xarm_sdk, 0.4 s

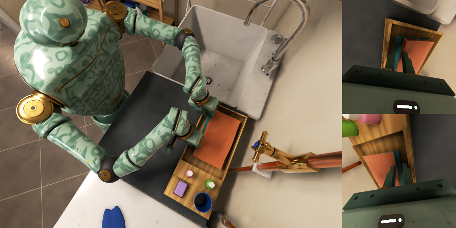R 638 -77 40, 42 -3 -90, -90 1 -43, 19. L 643 74 42, 43 0 -90, 90 -2 43, 19. Base. Camera 622 -226 745, -18 30 -94, 90 44 -3
right.set_servo_cartesian([638.3, -77.0, 40.5, -154.8, -1.1, -91.5])
right.set_gripper_position(149)
left.set_servo_cartesian([643.4, 73.5, 42.4, 154.3, -0.3, 88.8])
left.set_gripper_position(149)
base.move(0.0, 0.0, 0.0)

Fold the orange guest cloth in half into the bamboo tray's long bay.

right.set_servo_cartesian([614.4, -81.8, 90.3, -154.8, -1.1, -91.5])
left.set_servo_cartesian([618.9, 79.7, 92.1, 154.6, -0.2, 89.0])
base.move(-0.2, 0.0, 0.0)
